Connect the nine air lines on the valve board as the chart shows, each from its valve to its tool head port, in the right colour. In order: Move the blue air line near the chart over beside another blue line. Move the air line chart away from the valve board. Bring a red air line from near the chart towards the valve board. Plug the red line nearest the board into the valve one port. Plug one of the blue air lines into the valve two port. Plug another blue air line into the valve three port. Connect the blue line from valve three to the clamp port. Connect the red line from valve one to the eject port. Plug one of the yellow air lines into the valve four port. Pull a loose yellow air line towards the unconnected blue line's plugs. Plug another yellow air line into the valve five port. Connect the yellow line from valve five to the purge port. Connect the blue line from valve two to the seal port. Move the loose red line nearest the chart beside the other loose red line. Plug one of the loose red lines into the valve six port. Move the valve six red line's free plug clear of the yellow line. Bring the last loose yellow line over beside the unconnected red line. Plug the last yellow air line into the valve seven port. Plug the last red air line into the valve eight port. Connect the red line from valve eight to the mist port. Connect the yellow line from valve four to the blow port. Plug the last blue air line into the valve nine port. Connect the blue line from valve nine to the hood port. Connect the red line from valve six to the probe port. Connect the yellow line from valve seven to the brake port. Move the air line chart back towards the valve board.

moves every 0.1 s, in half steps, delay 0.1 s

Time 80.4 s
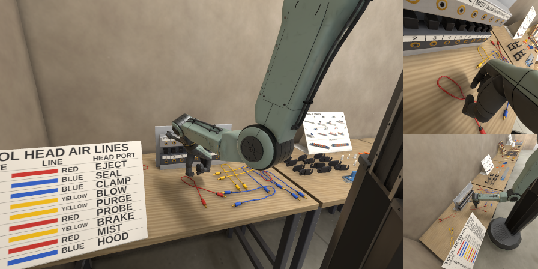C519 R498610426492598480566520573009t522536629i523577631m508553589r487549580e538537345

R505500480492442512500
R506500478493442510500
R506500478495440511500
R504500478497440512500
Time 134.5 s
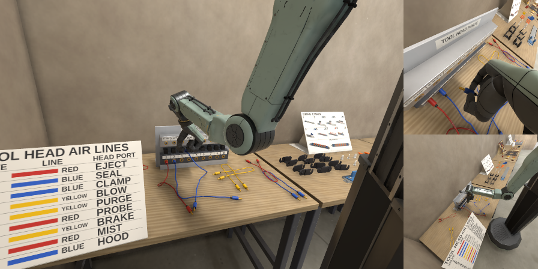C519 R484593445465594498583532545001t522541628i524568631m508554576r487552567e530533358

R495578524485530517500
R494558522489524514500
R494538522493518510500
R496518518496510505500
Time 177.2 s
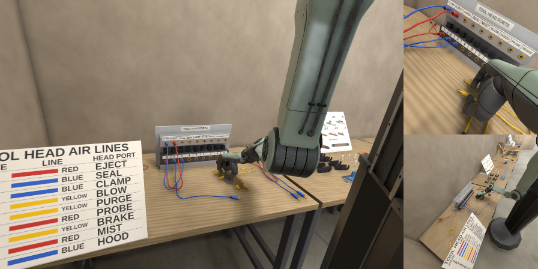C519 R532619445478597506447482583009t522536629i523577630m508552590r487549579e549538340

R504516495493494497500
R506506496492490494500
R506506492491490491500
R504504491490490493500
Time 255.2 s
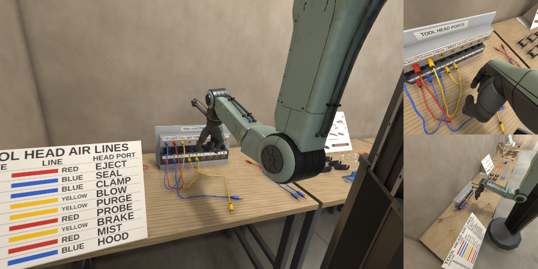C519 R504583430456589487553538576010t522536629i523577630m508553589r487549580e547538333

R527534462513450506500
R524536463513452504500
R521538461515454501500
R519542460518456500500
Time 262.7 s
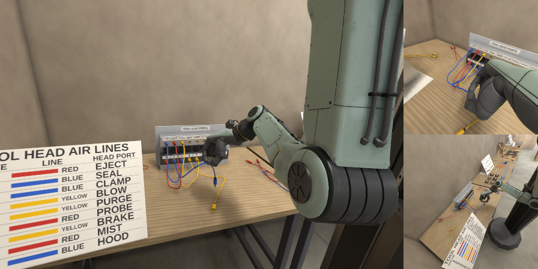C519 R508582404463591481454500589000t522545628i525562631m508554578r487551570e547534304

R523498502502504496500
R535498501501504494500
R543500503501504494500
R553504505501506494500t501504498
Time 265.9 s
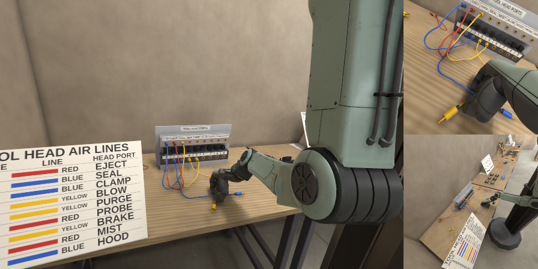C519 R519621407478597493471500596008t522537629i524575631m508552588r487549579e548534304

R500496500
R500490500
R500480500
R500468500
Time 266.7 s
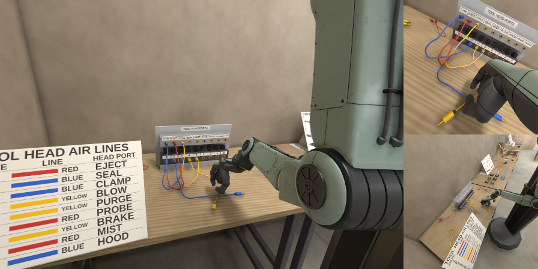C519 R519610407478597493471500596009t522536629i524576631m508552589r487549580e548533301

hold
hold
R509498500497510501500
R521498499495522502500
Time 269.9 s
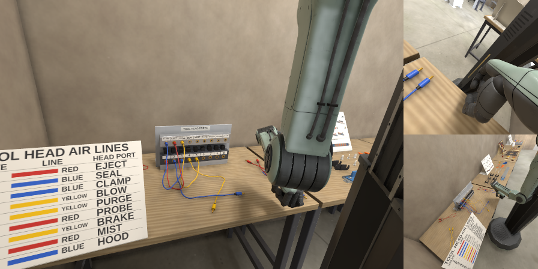C519 R585613394504599514544511411009t522536629i524576631m508552589r487549580e546538328

R507500499
hold
hold
R498500499501500498500
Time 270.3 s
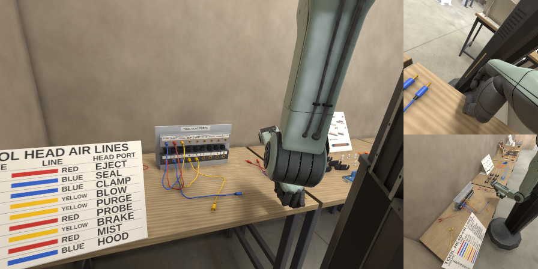C519 R586613394505599512537509407009t522536629i524576631m508552589r487549580e547538332

hold
R500500500500500500500
hold
B506500500
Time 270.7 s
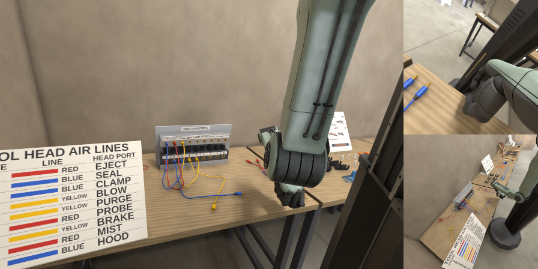C519 R586613394506599512537509407009t522536629i524576631m508552589r487549580e547538332

B516500500
B527500500
R494500504 B537500500
B545500500
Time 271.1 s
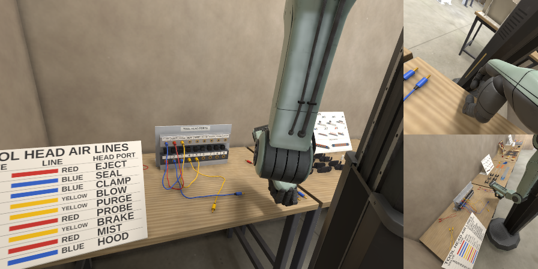C519 R579613397506599512537509407009t522536629i524576631m508552589r487549580e541538335

B551500500
B555500500
B556500500
B555500500
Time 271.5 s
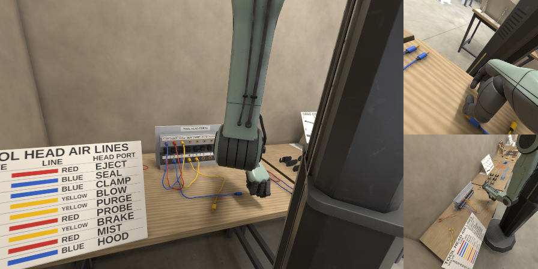C519 R558613408506599512537509407009t522536629i524576631m508552589r487549580e521538345

B552500500
B546500500
B538500500
B529500500
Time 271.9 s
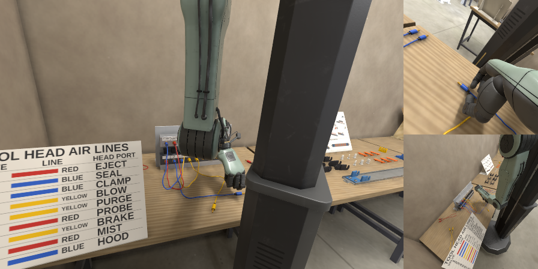C519 R538613418506599512537509407009t522536629i524576631m508552589r487549580e501538355

B519500500
hold
hold
hold
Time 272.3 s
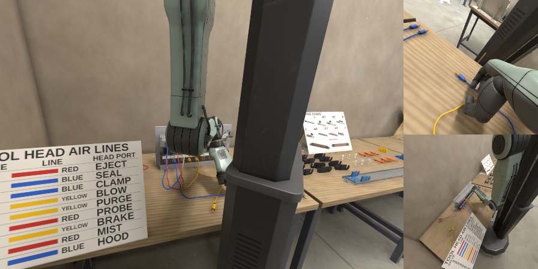C519 R532613421506599512537508407009t522536629i524576631m508552589r487549580e493538359

hold
hold
hold
R508496493499504497500
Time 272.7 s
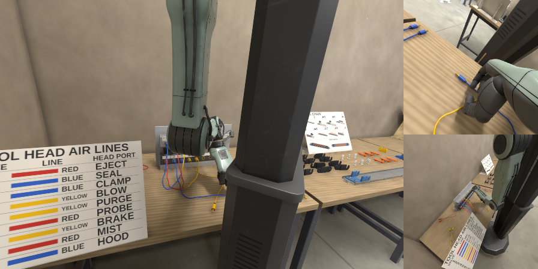C519 R532613421506599512537509407009t522536629i524576631m508552589r487549580e493538359

R521492484496508494500
R531496473495512493500
R535502468494516490500
R526508475493514492500
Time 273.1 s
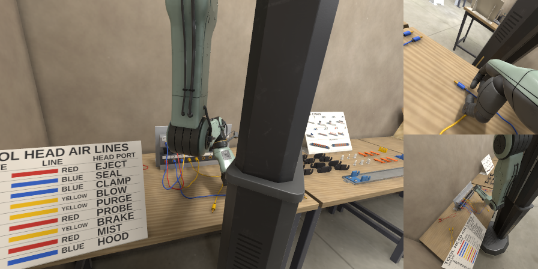C519 R538612416511599508530505405009t522536629i524576631m508552589r487549580e493538359

R516510485493510492500
R508508493495506496500
hold
hold
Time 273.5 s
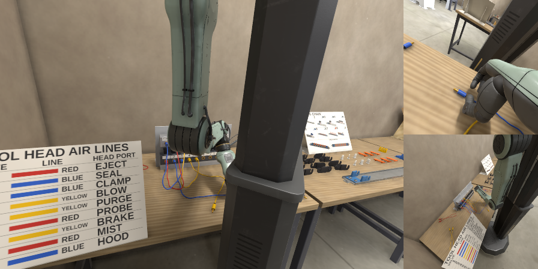C519 R541614413515599504524500403009t522536629i524576631m508552589r487549580e493538361

hold
R507510499500504500500
R513524500500506500500
R513530500500504500500
R509530500500504500500
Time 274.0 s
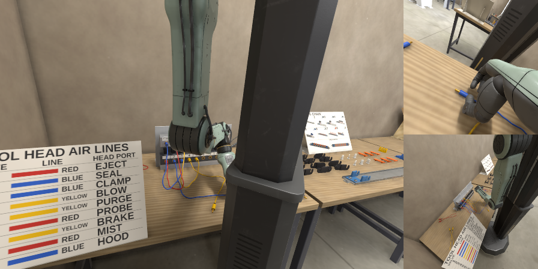C519 R543616413515599503521500402009t522536629i524576631m508552589r487549580e494538362

R505528498
R501524498
R500514500
hold
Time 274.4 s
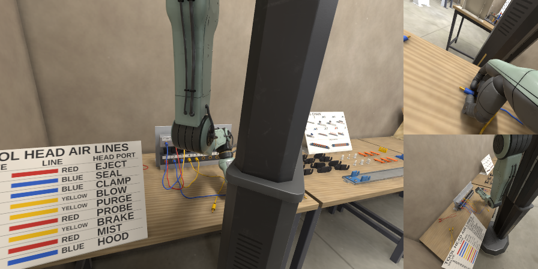C519 R544623412515599503519500402009t522536629i524576631m508552589r487549580e495538365

hold
Rt500502500i500498500
Rt500505500i500495500
hold
Ri501495500
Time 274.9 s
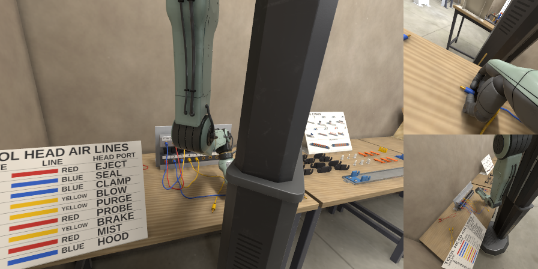C519 R544623413515599503520500402004t522540628i524573631m508552589r487549580e495538365

Ri501495500
Rt500497500i500499500
Rt500500499i500498499m500500499r500500499
Rt500503498i500497498m500500496r500500496
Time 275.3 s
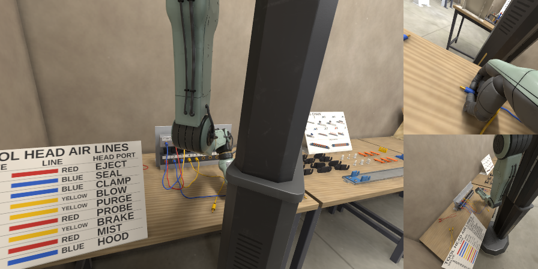C519 R544623413515599503520500402003t522540628i524570631m508552589r487549580e495538365

R500500500t501505498i501496498
R500494500t501506498i501495498m500500496r500500496
R500488500m500500496r500500497
R500480500m500500496r500500497
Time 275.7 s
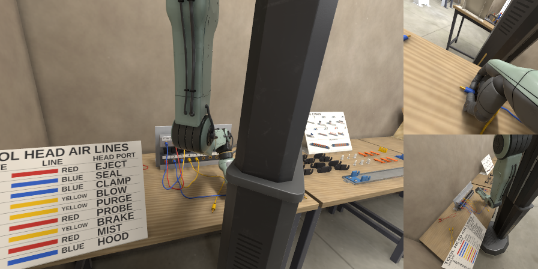C519 R544622413515599503520500402000t522541628i525569630m508552585r487549575e495538365

R500474500t501505498i501495498m500500496r500500497
R498470499m500500496r500501497
R498470499t501506498m500500496r500501497
R500474500
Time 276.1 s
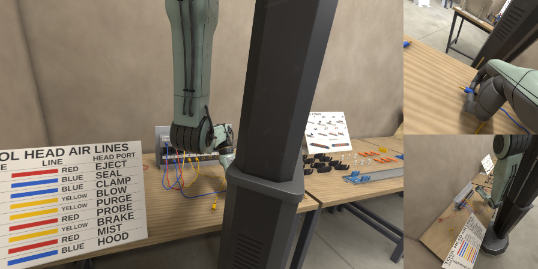C519 R544616413515599503520500402000t522541628i525569630m508553579r487549571e495538363

R500480500m500501497r500501497
R500488500
hold
Rr500501499
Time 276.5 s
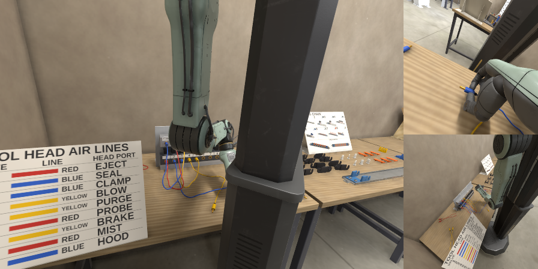C519 R544613413515599503520500402001t523542628i525569630m508554576r487551568e494538362

hold
R500498500500498500500
R494490504503492499500
R484478510506484501500
R471466519508474502500
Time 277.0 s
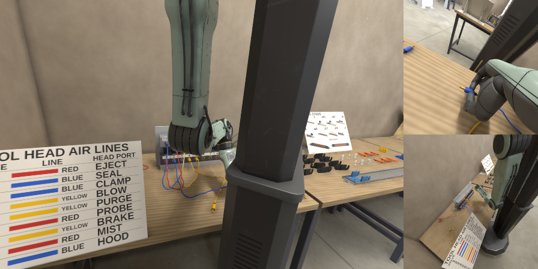C519 R543611414515599505524501403001t523542628i525569630m508554576r487551567e494538361

R459460529510464503500
R448456539512460503500
R440454547513458504500
R436454549511458505500
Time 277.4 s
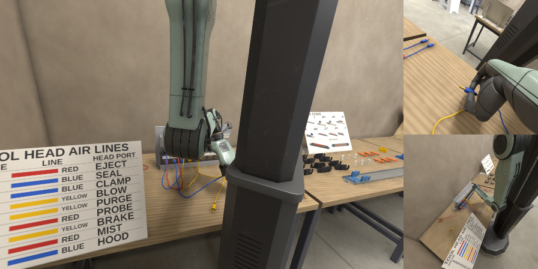C519 R533601421511598516549509413001t523542628i525569630m508554576r487551567e492538353

R436454549511458505500
R435454548513458506500
R435456547512460508500
R442460543510464507500
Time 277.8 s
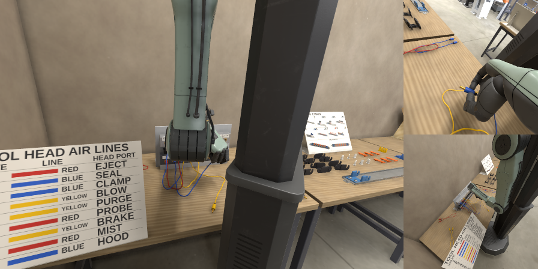C519 R518591433501596526574518435001t523542628i525569630m508554576r487551567e493537349

R450464540510468507500
R460472532509474504500
R473482520505482503500
R487492509
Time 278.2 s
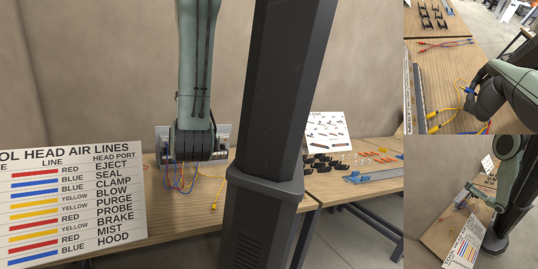C519 R507584440491595531585523453001t523542628i525569630m508554576r487551567e495537349

hold
R500500500501500503500
hold
hold
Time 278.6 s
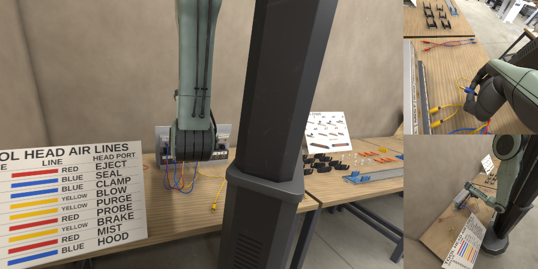C519 R506583441489594532586525455001t523542628i525569630m508554576r487551567e495537349

hold
B494500500
B484500500
B473500500
B463500500
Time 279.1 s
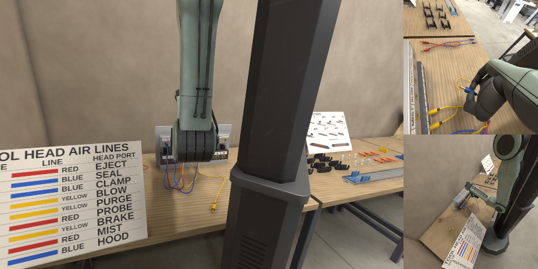C519 R508583440490594532586524455001t523542628i525569630m508554576r487551567e498537348

B455500500
B449500500
B445500500
B443500500
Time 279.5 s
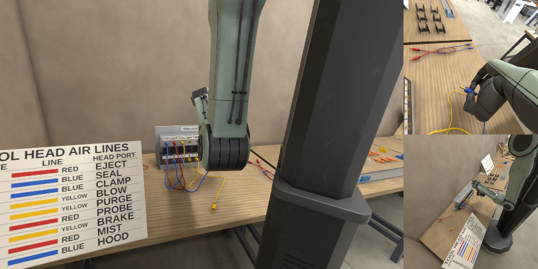C519 R526583431489594532586525455001t523542628i525569630m508554576r487551567e515537339

B444500500
B448500500
B454500500
B462500500
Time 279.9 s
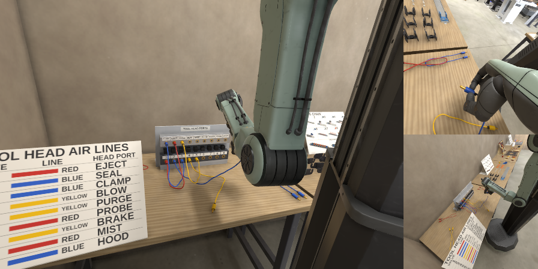C519 R548583420489594532586525455001t523542628i525569630m508554576r487551567e537537328

R496500503 B471500500
R496500503 B481500500
hold
Rt501505498i500496499
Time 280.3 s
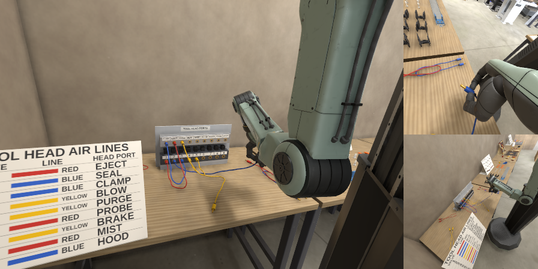C519 R560583414489594532586525455000t523542628i525569630m508554576r487551567e549537322

R495500502499500497500t501503499i500498500
R497500501m500500502r500499502
Rm500500503r500499503
Rm500500504r500499503
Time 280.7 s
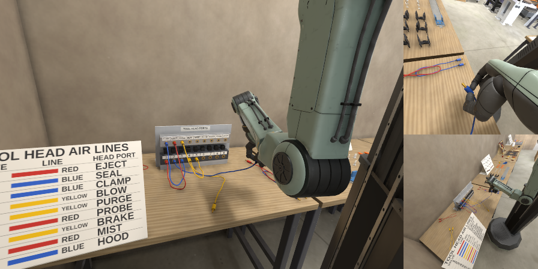C519 R560583414490594532586524455001t524541629i524569631m508554576r487551568e549537322

hold
hold
hold
hold
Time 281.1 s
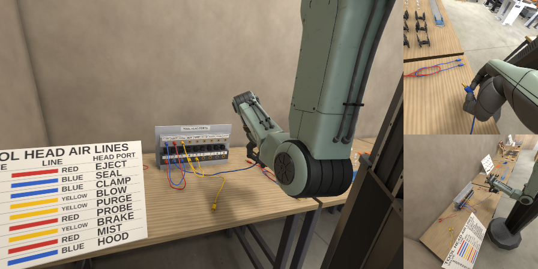C519 R560583414490594532586524455001t524541629i524569631m508554580r487550570e549537322

hold
hold
hold
R483496507499492502500
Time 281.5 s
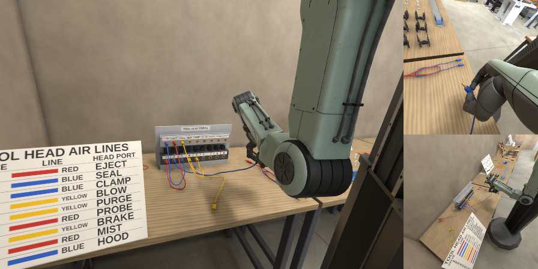C519 R560583414490594532586524455001t524541629i524569631m508554580r487550571e549537322

R465492518499484502500
R446486529498476504500
R429484537497470505500t499503498i500497498m500499501r500500501
R417480542499464506500
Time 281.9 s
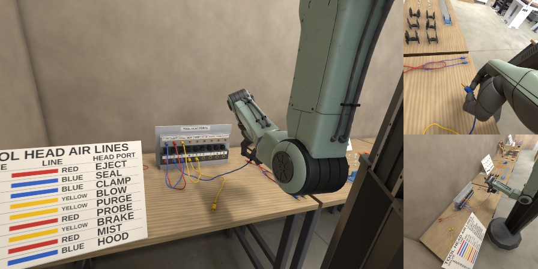C519 R553581418485594530590525465001t524541629i524569631m508554580r487550571e549538325

R412478544499462506500t500504498m500500499
R409478545498462508500i501496498r500500499
R409478545498462508500t501505498m500501497r500501497
R409476545499462506500t501506498i501495498m500501497
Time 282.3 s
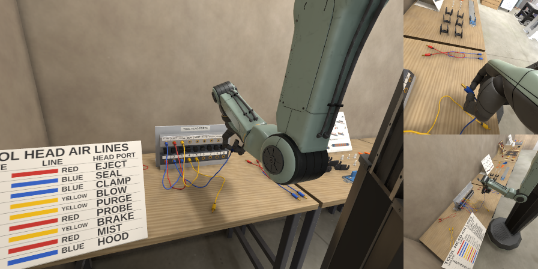C519 R533577427474594523595529490000t523541628i524569631m508553580r487550571e547538335

R410476543497462505500t501506497
R414476541497464505500m500500498r500501499
R422478538497468505500
R440482527497476505500
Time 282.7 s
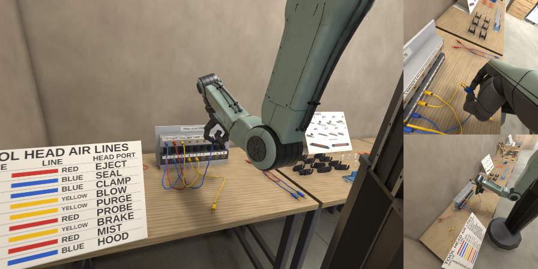C519 R513572436466593512593532517001t523542628i525569631m508554577r487551568e540537347

R461488517498484504500
R482492509
Rt500504498i500496498r500500499
Rt500502499i500498499m500500501r500499501
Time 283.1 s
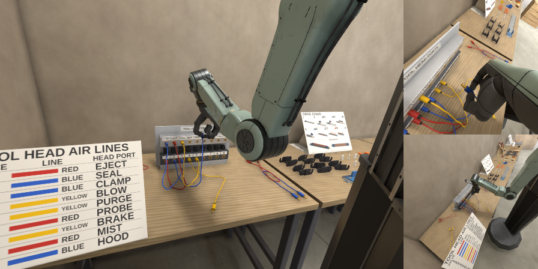C519 R503569440463593506590534528000t523542628i525569631m508554576r487552568e536535353

Rm500500503r500499502
Rm500499503r500498503
Rt501503499m500499503
R499502497500494500500
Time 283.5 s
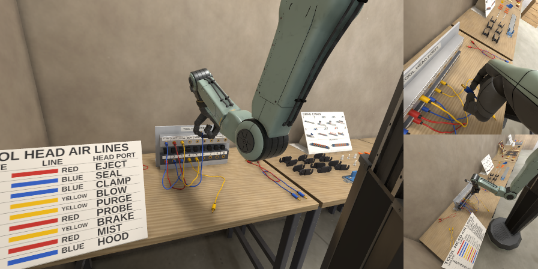C519 R503569440463593507590534528001t522541629i524569631m508553578r487551570e536536353

R499504493501484503500
R498508486501472503500
R499510479502460501500
R499512475504452502500
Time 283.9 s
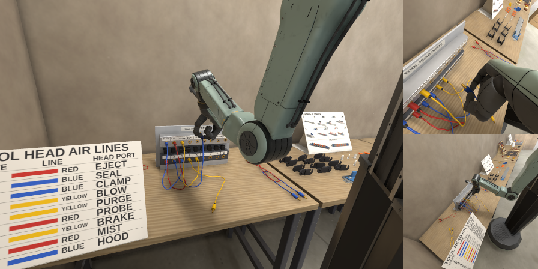C519 R503570439461592502585535539000t523541629i524569631m508553580r487550571e538536350

R498512472505450503500m500500501r500500501
R498514472505448503500t500504498i500497499m500501500
R496514471504448502500m500501499r500501499
R496514471504448502500t501505498i501496498m500501497r500501498
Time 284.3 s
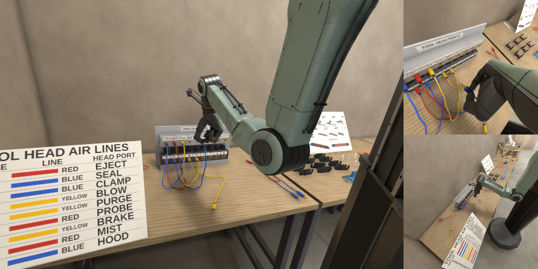C519 R502573432462592490564534569000t523542629i524569631m508553580r487550571e544538341

R496516471505448503500i501495498r500501497
R494514471505448503500t501506497m500500497
R495514469505448503500
R495516469505448503500t501507497i501494497r500501499
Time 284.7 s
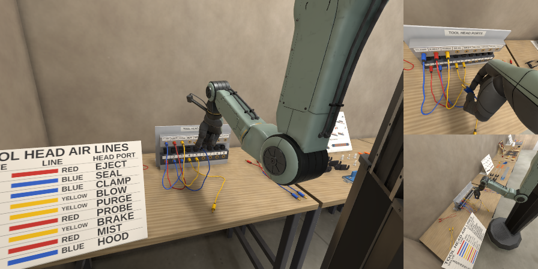C519 R501576425468592478530532590000t523542629i525569631m508554577r487551569e547538333

R495516469505448503500
R495516469505448503500
R494516471507448503500
R495518469507448503500
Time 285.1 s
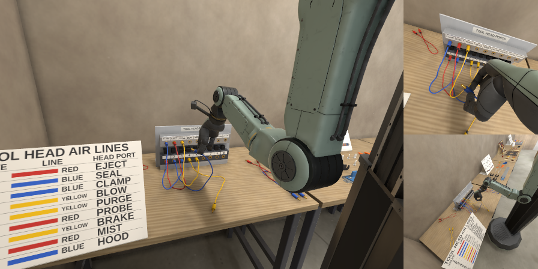C519 R500580418477593471491528596000t523542629i524569631m508554576r487552568e550538327

R495520469508448502500
R493520468507448503500
R492520470507448503500
R495522473507448503500
